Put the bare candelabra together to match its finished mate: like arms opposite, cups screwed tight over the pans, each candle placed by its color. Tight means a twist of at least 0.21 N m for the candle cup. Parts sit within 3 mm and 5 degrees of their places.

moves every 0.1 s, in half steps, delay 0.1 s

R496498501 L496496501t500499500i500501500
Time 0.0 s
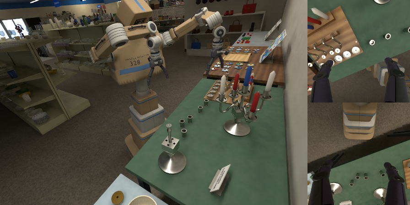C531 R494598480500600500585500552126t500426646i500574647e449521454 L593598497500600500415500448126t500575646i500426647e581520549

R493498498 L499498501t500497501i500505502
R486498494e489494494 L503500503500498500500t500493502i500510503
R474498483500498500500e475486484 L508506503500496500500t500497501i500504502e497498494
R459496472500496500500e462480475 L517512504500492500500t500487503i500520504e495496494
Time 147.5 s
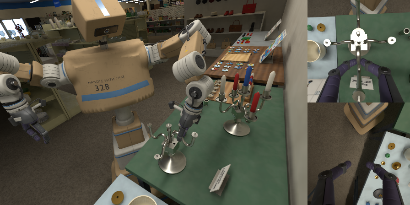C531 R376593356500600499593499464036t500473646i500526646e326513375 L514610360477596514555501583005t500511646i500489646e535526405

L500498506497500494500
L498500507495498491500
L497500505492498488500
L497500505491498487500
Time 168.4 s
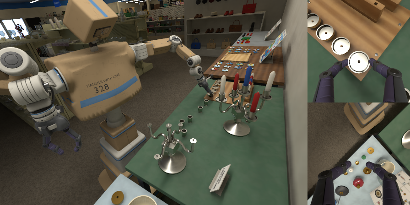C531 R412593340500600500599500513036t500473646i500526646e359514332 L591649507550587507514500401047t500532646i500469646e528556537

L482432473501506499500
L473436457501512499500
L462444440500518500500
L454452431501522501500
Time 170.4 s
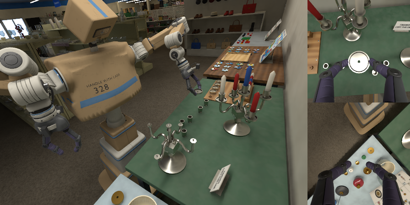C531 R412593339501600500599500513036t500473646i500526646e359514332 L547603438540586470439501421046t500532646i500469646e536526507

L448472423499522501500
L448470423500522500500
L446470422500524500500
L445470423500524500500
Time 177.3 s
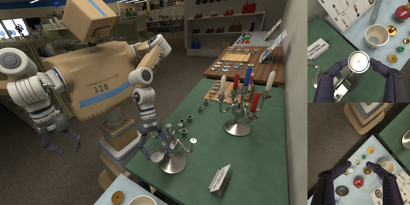C531 R412593339501600500599499513036t500473646i500526646e359513332 L487619347510587451402501481050t500534646i500467647e500537429

Lt500504500
Lt500503500i500497500
Lt500501500
Li500498500
Lt500505500i500494500
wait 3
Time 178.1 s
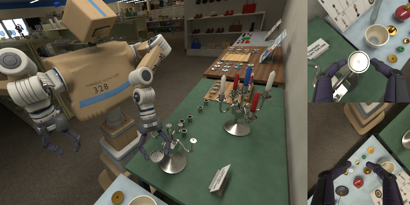C531 R412593339501600500599499513036t500473646i500526646e359513332 L487619347510587451402501481064t500541646i500460647e500537429

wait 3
L501492504
L501482504
L498468504
L498456504
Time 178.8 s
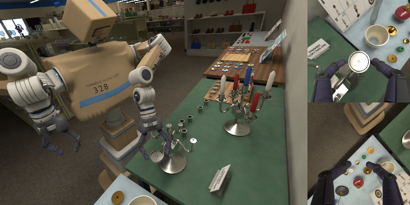C531 R412593339501600500599499513036t500473646i500526646e359513332 L487617348510587451402501481067t500542646i500459647e500536429

L504438507501498501500
L511424512500496500500
L513410515500494500500
L519406521500494500500
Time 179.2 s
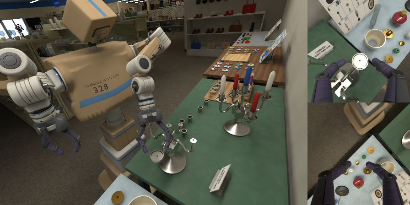C531 R412593339501600500599499513036t500473646i500526646e359513332 L488606348511587451402501480067t500542646i500459647e500528432

L527420533500492500500
L534442550500490500500
L542466567501488501500
L551484581501488501500
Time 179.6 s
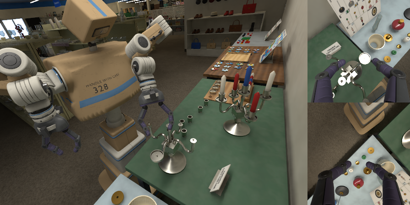C531 R412593339501600500599499513036t500473646i500526646e359513332 L493590354514586451403501474067t500542646i500459647e504518438

L553492587500488500500
L553494589500486500500
L553496589503486500500
L555496588503486500500
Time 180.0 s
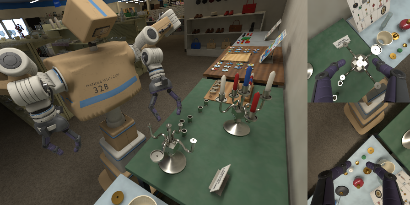C531 R412593339501600500599499513036t500473646i500526646e359513332 L504588371518586452406500466067t500542646i500459647e516514451

L555498588503486500500
L552504588501486501500
L552510585500482500500
L552516585500480500500e529506560
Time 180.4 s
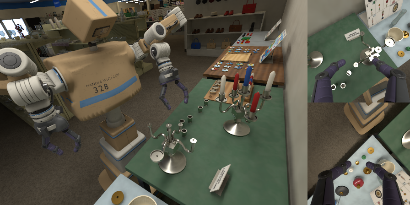C531 R412593339501600500599499513036t500473646i500526646e359513332 L517588391523586455410500455067t500542646i500459647e527514469

L549522582503478500500e524508557
L551524584503478500500e524512557
L551524584503478500500
L552522582500476500500
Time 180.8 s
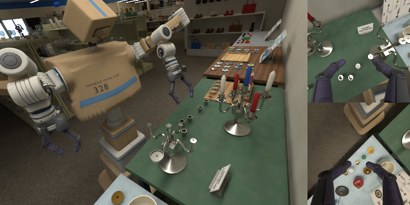C531 R412593339501600500599499513036t500473646i500526646e359514332 L526592406528586459417500444067t500542646i500459647e531516479

L552524582500476500500
L552524582500478500500
L551524581501478499500e508518566
L552524582501478499500e501510564
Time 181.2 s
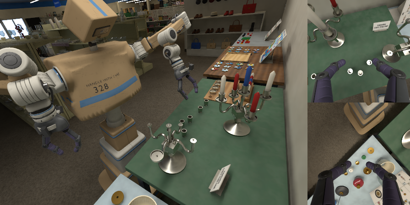C531 R412593339501600500599499513036t500473646i500526646e359513332 L537597423535586463427500431067t500542646i500459647e536521493

L551520581501476499500e501518567
L551522581500476500500e503532570
L549526582500476500500
L549524582500476500500
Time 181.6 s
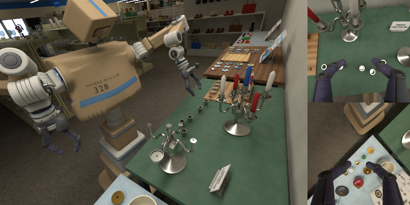C531 R412593339501600500599499513036t500473646i500526646e359514332 L548603439540586470440500420067t500542646i500459647e536526508

L549526582501476499500
L548528581501476499500
L548528581501476499500
L549528579500476500500
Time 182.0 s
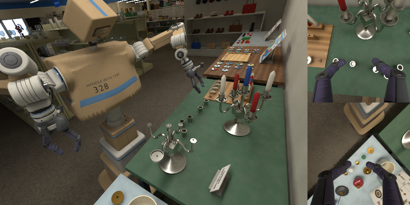C531 R412593339501600500599499513036t500473646i500526646e359513332 L559609456544587477454500411067t500542646i500459647e534536523

L551526581500476500500
L549524579500476497500
L551526581500476497500
L549526579501476499500
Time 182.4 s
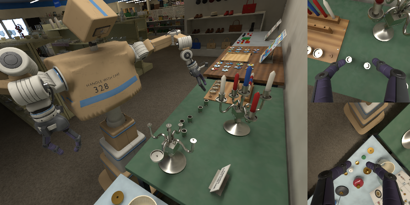C531 R412593339501600500599499513036t500473646i500526646e359513332 L570615473547587484470499405067t500542646i500459647e529546535

L549526579501476499500
L548524578501476499500
L547524579500476497500
L547526576499476499500
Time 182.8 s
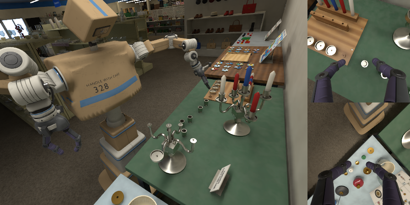C531 R412593339501600500599499513036t500473646i500526646e359513332 L581621490549587493486500401067t500542646i500459647e524553542

L548526578499474499500
L547526576501476499500
L547528573501478499500
L542534565500482497500
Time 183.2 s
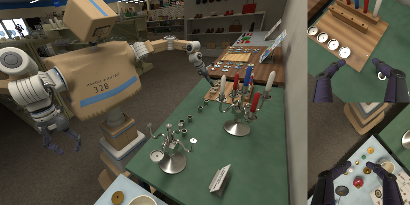C531 R412593340501600500599499513036t500473646i500526646e359513332 L591628507549587502504500400067t500542646i500459647e521555545

L534542550500488497500
L525552537500494497500
L518560527
L514560522t500499500
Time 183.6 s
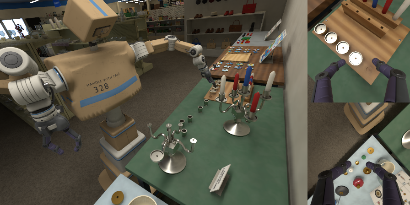C531 R412593340501600500599499513036t500473646i500526646e359513332 L599637519549587507514500401067t500542646i500459647e523555543

L509552513e520506477
Re503502500 L504544504i500502500e517512480
L499532499i500501500
L496524498
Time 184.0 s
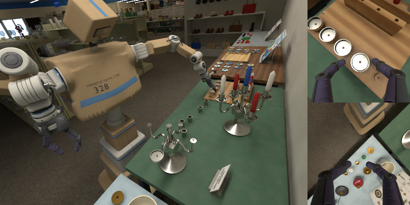C531 R412593339501600500599500513036t500473646i500526646e359514332 L602649522550586507514500401066t500541646i500459647e527556539

L499512499
L499506499
L497500497500500500500
hold
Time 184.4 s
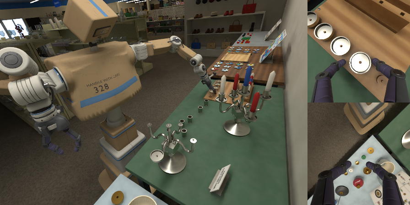C531 R412593339501600500599500513036t500473646i500526646e359514332 L602653522550586507514500401065t500541646i500459647e528557537

L497496500
hold
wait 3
L495496497
hold
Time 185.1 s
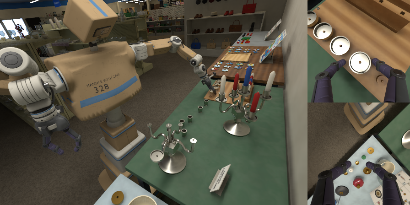C531 R412593339500600500599500513036t500473646i500526646e359514332 L602654522550586507514500401065t500541646i500459647e528557537

hold
hold
L499496499t500498500i500503500
L499498499t500494500i500508499
Lt500498500i500503500
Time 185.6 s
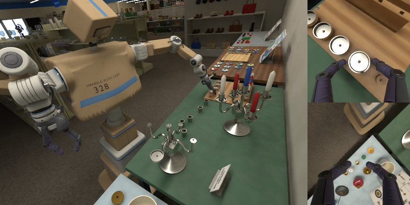C531 R412593340501600500599500513036t500473646i500526646e359514332 L602654522550586507514500401063t500540646i500460647e528557537

Lt500493500i500509499
Lt500501500i500498500
Lt500501500
Lt500495500i500504500
Lt500495500i500504500
hold
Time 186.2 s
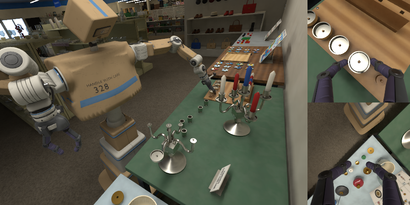C531 R412593339501600500599500513036t500473646i500526646e359514332 L602654522550586507514500401052t500535646i500466646e528557537

Lt500499500i500501500
Lt500496499i500506499
Lt500493498i500511498
Lt500491498i500514497
hold
Lt500491499
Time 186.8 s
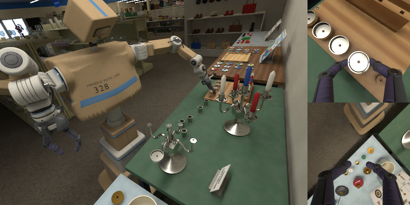C531 R412593340500600500599500513036t500473646i500526646e359514332 L602654522550586507514500401048t500532645i500468646e528557537

hold
hold
L497492500
L496488498
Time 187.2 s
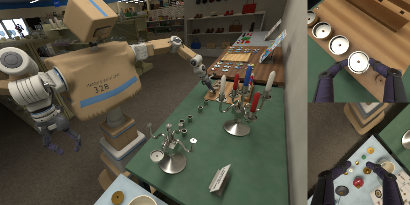C531 R412593339501600500599500513036t500473646i500526646e359514332 L602654522550586507514500401047t500532646i500468646e528557537

L496480498
L497470497
L495452494
L488438489
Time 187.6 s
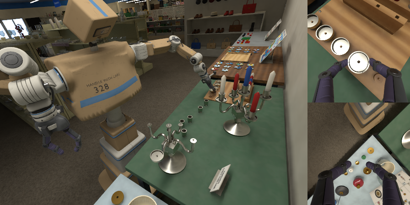C531 R412593340500600500599500513036t500473646i500526646e359514332 L601650521550586507514500401047t500532646i500468646e527556538

L480432475500506500500
L471436462500512500500
L462446445500516500500
L454454434501522501500
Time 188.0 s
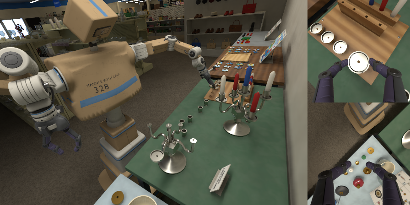C531 R412593340500600500599500513036t500473646i500526646e359514332 L597637515551586504508500400047t500532646i500468646e522555544

L450458426501524501500
L449460425500524500500
L446460422499526501500
L449462425499524501500
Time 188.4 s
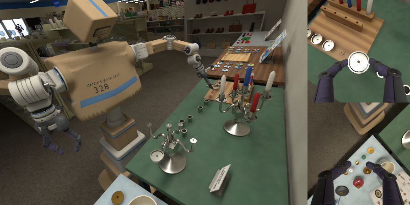C531 R412593339500600500599500513036t500473646i500526646e359514332 L587629500551586496491500400047t500532646i500468646e521554546

L449460422501526501500
L451460421501526501500
L449460422499526501500
L448460423499524501500
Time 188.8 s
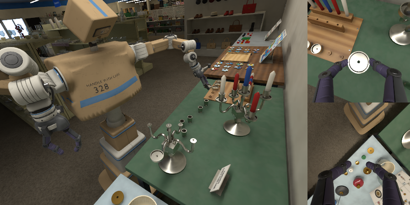C531 R412593339500600500599500513036t500473646i500526646e359514332 L577621484549586487474501404047t500532646i500468646e523553543

L446460422500526500500
L449460422501526501500
L450460424501526501500
L449460425501524501500e531470448
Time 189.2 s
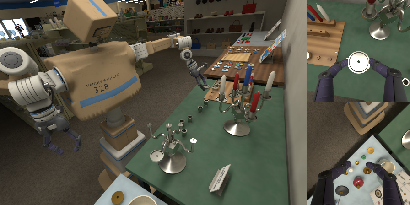C531 R412593339500600500599500513036t500473646i500526646e359514332 L567613468546586478456501410047t500532646i500468646e529550536

L450462424499524501500e527460443
L452464422499524501500e523448442
L452470419500522500500e521440433
L452474417500522500500e516432424
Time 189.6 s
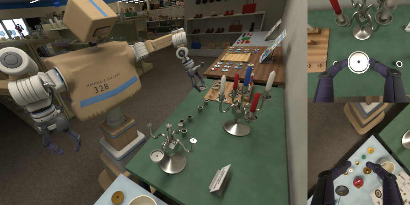C531 R412593339500600500599500513036t500473646i500526646e359513332 L557606451541586471442500419047t500532646i500468646e535542525

L454476418501522501500e509436423
L456474418500520500500e507450424
L455476420499520501500e504464424
L454476415499522501500e500470422
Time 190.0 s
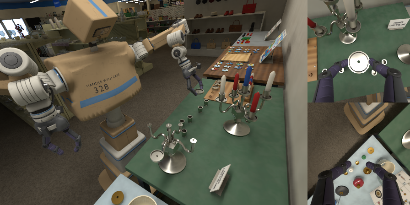C531 R412593339500600500599500513036t500473646i500526646e359514332 L548602434537586466431501428047t500532646i500468646e537529509

L455476417499522501500e497474425
L456476418500520500500e491478427
L457474415500520500500e488480427
L457478415500522500500e487486428
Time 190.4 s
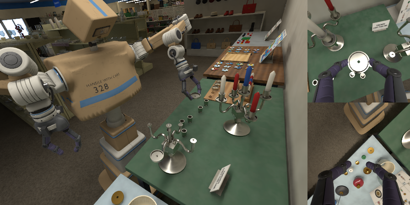C531 R412593339501600500599500513036t500473646i500526646e359513332 L539597416531587461421501439047t500532646i500468646e536523493

L462480419497518500500e487488434
L468488419497516500500
L476494422499512501500
L480496421499510501500
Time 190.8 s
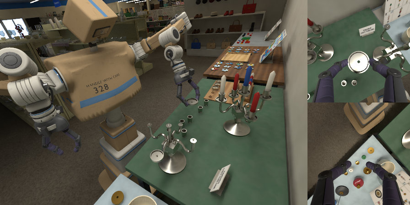C531 R412593339501600500599499513036t500473646i500526646e359514332 L531595398526587457414501450047t500532646i500468646e533520478

L484500423499510499500
L484500423499510499500
L484500423497508500500
L484498423497508500500
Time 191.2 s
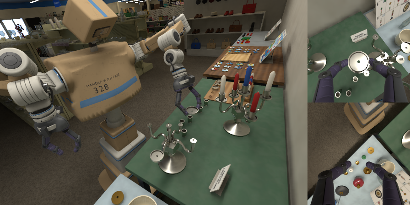C531 R412593339501600500599499513036t500473646i500526646e359514332 L528595381522587456410501456047t500532646i500468646e529521464

L484500423499508499500
L486498424499508499500
L484500423497508500500
L485504430497508500500
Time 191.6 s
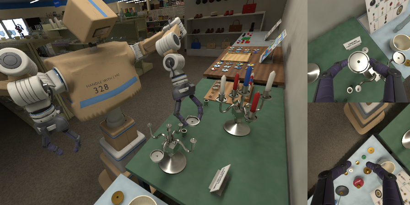C531 R412593339501600500599499513036t500473646i500526646e359514332 L525595364520587455408501461047t500532646i500468646e521524450

L489514448
L495524470499502499500
L499528487499502499500
L501526499
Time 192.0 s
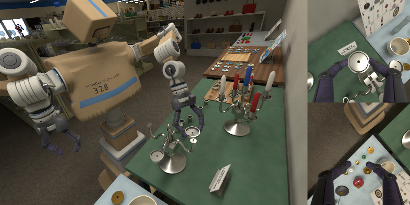C531 R412593339501600500599499513036t500473646i500526646e359514332 L523600354518587454407501464047t500532646i500468646e514528441

L503516503
L501510504
hold
hold
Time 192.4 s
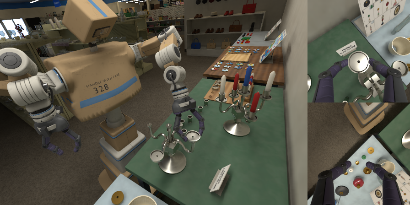C531 R412593339501600500599499513036t500473646i500526646e359514332 L523603354518587454406501465047t500532646i500468646e514531440

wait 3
L501498507
hold
L503498506
hold
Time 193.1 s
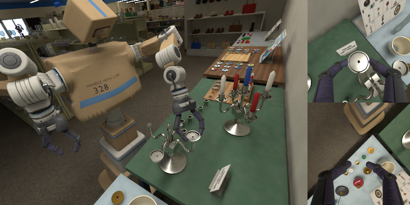C531 R412593339501600500599499513036t500473646i500526646e359514332 L523603354518587454406501465047t500532646i500468646e515531440

hold
hold
L500500506
L500502506
L503504506
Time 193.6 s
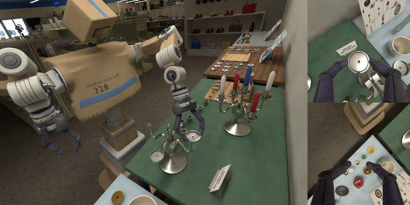C531 R412593339501600500599499513036t500473646i500526646e359514332 L523604354518587454406501465047t500532646i500468646e515531440

L501504504
L500506506
L498506504
L501504504
